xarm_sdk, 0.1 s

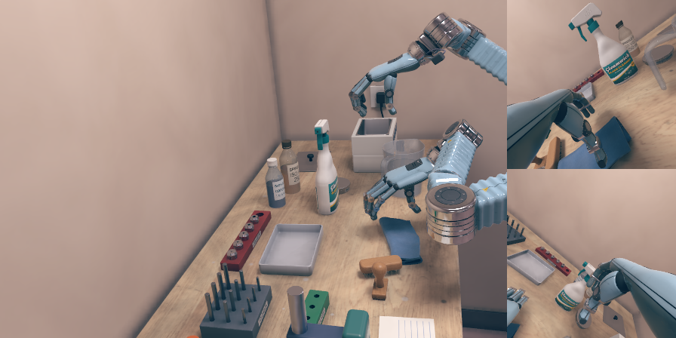R 533 -34 300, -1 0 -100, 100 4 -1, 58, tips 16 52 128, 25 126 127, 7 126 127, -11 127 123, -27 130 106. L 486 83 68, -1 0 -100, -97 -23 1, 92, tips 16 -35 127, 25 -143 127, 7 -143 127, -11 -144 122, -27 -148 106. Camera 381 1294 714, 34 -86 -38, -94 -31 -13
right.set_servo_cartesian([532.9, -34.3, 299.7, -179.6, 0.0, 92.0])
right.set_gripper_position(454)
right.move_thumb(16.5, 51.7, 128.1)
right.move_index(24.7, 125.8, 127.4)
right.move_middle(6.6, 126.0, 127.4)
right.move_ring(-11.2, 126.9, 122.7)
right.move_little(-27.5, 129.5, 106.1)
left.set_servo_cartesian([486.4, 83.0, 68.1, 179.3, 0.5, -76.5])
left.set_gripper_position(727)
left.move_thumb(16.0, -34.6, 126.6)
left.move_index(24.7, -143.4, 127.2)
left.move_middle(6.8, -143.5, 127.4)
left.move_ring(-11.3, -144.4, 122.4)
left.move_little(-27.3, -147.5, 106.2)

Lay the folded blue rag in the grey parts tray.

right.set_servo_cartesian([536.7, -41.5, 300.0, -180.1, 0.1, 90.2])
right.set_gripper_position(456)
right.move_thumb(16.6, 51.4, 128.1)
right.move_index(24.7, 125.9, 127.4)
right.move_middle(6.6, 126.1, 127.4)
right.move_ring(-11.2, 126.8, 122.6)
right.move_little(-27.3, 130.0, 106.6)
left.set_servo_cartesian([489.4, 75.2, 67.7, 180.0, 0.1, -74.3])
left.set_gripper_position(728)
left.move_thumb(15.9, -34.4, 126.5)
left.move_index(24.7, -143.6, 127.5)
left.move_middle(6.8, -143.7, 127.4)
left.move_ring(-11.2, -144.3, 122.2)
left.move_little(-27.2, -147.6, 106.2)
